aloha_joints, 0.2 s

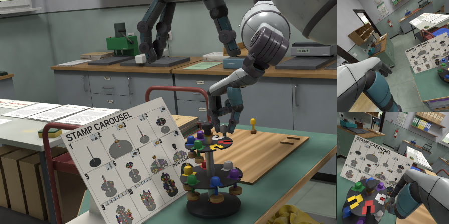R joints 113 13 -100 117 52 -93 127, 590 164 211, 5 17 -98, 95 -31 0, 7, tips 21 38 153, 24 75 155, 9 55 79. L joints 33 74 34 111 79 -103 11, 511 605 489, 0 0 -100, -100 0 0, 119, tips 21 14 152, 30 -130 154, 6 -130 154. Torso joints 498. Base. Camera 241 1377 590, 38 -89 -25, -93 -37 -10
[0.569, 1.289, 0.595, 1.929, 1.379, -1.793, 0.197, 1.00, 0.021, 0.014, 0.152, 0.030, -0.130, 0.154, 0.006, -0.130, 0.154, 1.981, 0.235, -1.750, 2.038, 0.910, -1.624, 2.211, 0.06, 0.021, 0.038, 0.153, 0.024, 0.075, 0.155, 0.009, 0.055, 0.079, 0.498, 0.000, 0.000, 0.000]

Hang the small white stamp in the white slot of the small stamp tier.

[0.568, 1.289, 0.595, 1.929, 1.379, -1.792, 0.197, 1.00, 0.021, 0.013, 0.152, 0.030, -0.130, 0.154, 0.006, -0.130, 0.154, 1.975, 0.201, -1.741, 1.993, 0.912, -1.619, 2.192, 0.00, 0.022, 0.045, 0.151, 0.025, 0.069, 0.154, 0.009, 0.055, 0.079, 0.498, 0.000, 0.000, 0.000]
